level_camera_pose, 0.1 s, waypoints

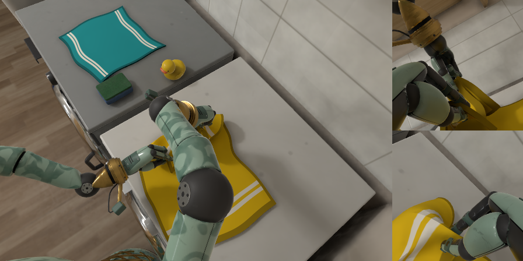R 43 608 307, 0 100 0, 89 0 46, 0, tips 13 28 105, 14 43 105, 5 38 53. L -31 632 227, 78 59 21, -42 74 -52, 0, tips 5 -33 104, 15 -40 104, 5 -38 53. Camera 710, 5 90 44, 100 -6 0
R511652327500600500589500546000t500500500i500500500m500500500 L492658307578559521458574448000t500500500i500500500m500500500

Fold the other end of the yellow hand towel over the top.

R510651328500600502590499544000t503527488i505474486m500499501 L489657308580557517460572444000t510478491i504520489m500501501
